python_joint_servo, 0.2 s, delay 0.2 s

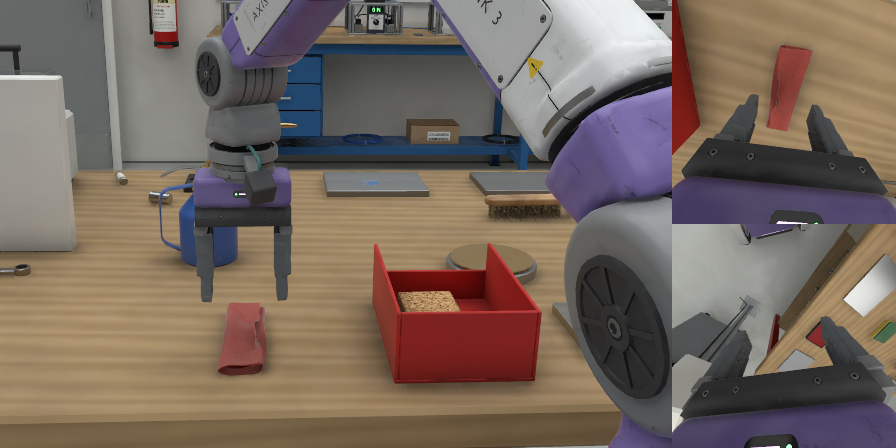R joints -43 32 -10 67 -11 93 35, 429 25 1234, 0 0 -100, 0 100 0, 94. L joints 56 28 -23 82 7 52 -31, 174 666 946, 0 0 -100, -73 68 0, 66. Torso joints 247. Camera -361 77 1273, 72 62 -31, 66 -75 2
right.servo_j([-0.746, 0.559, -0.168, 1.172, -0.200, 1.615, 0.605])
right.gripper.move(0.094)
left.servo_j([0.980, 0.492, -0.408, 1.433, 0.125, 0.910, -0.547])
left.gripper.move(0.066)
torso.move(0.247)

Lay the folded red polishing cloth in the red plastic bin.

left.servo_j([1.008, 0.565, -0.389, 1.426, 0.149, 0.846, -0.572])
